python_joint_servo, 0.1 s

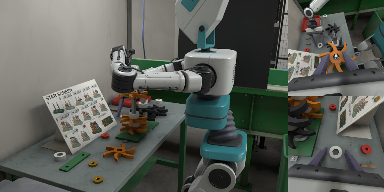R joints 76 40 -94 67 119 -58 -71, 572 -161 24, 6 57 -82, 99 -10 0, 74. L joints 94 43 -80 107 114 -70 -30, 424 30 252, -3 -58 -82, -100 6 0, 55. Torso joints 336. Base. Camera -137 1348 630, 34 -90 -27, -93 -36 1
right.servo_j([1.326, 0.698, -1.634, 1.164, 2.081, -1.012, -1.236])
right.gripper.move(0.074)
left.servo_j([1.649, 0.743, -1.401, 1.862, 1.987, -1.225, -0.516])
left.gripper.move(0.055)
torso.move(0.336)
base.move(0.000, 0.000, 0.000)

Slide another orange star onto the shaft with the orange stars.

right.servo_j([1.322, 0.697, -1.634, 1.165, 2.077, -1.007, -1.235])
left.servo_j([1.641, 0.753, -1.436, 1.876, 1.975, -1.189, -0.529])
left.gripper.move(0.045)
